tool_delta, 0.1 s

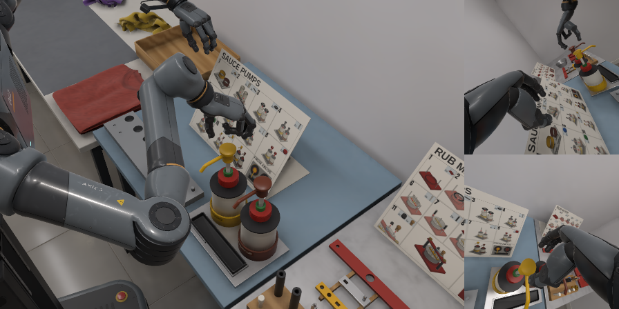R -13 764 775, 0 100 0, 100 0 8, 63, tips 17 7 123, 27 86 125, 6 86 125, -13 40 67. L -92 766 1135, 28 93 -24, -71 37 60, 40, tips 16 -18 124, 26 -75 125, 6 -75 125, -13 -40 67. Base. Camera 1967, 0 74 68, 100 0 0

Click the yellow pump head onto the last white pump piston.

R496499500500500498501t500499500i500501500m500500500r500500500 L501500499500500500501t500500500i500499500m500499500r500500500 B500500500
